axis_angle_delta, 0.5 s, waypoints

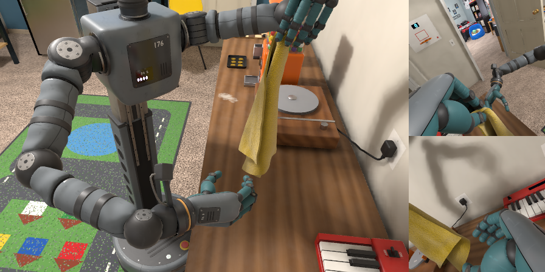R 486 -23 226, -53 80 -30, 84 55 -1, 45, tips 15 17 124, 21 77 125, 4 76 125, -13 77 122, -28 79 109. L 438 136 483, -11 -34 -93, -44 86 -26, 0, tips 16 -41 125, 23 -52 126, 4 -50 126, -12 -47 121, -27 -49 110. Camera 773 -328 697, -60 48 -65, 62 78 1

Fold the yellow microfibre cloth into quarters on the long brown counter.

right position: 0.5 0.9 0.1; rotation: 0.43 0.28 0.86 8.3; gripper: 4.5; thumb: 0.0 0.0 0.0; index: 0.0 0.0 0.0; middle: 0.0 0.0 0.0; ring: 0.0 0.1 0.0; little: 0.0 0.0 0.0
left position: -0.6 -0.6 0.1; rotation: -0.02 0.01 -1.00 12.9; thumb: 0.3 -2.8 -1.3; index: -0.4 1.7 -0.7; middle: 0.1 0.8 -0.4; ring: 0.0 0.0 0.0; little: 0.0 0.0 0.0
